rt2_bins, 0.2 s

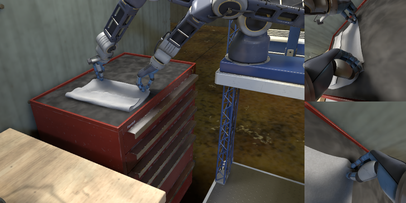R 336 -772 14, 0 0 -100, -43 -90 0, 8, tips 11 24 105, 13 52 106, 5 37 62, -9 34 55. L 332 -514 12, 0 0 -100, -48 88 0, 0, tips 14 -37 100, 18 -51 104, 3 -50 103, -11 -50 102. Camera 1227 69 518, -75 -46 -47, -51 86 -4

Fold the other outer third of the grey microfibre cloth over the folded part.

0 129 129 128 128 128 128 254 128 128 128 128 125 128 128 128 128 128 128 128 129 126 127 128 128 128 255 128 126 128 128 129 127 128 129 127 128 130 128
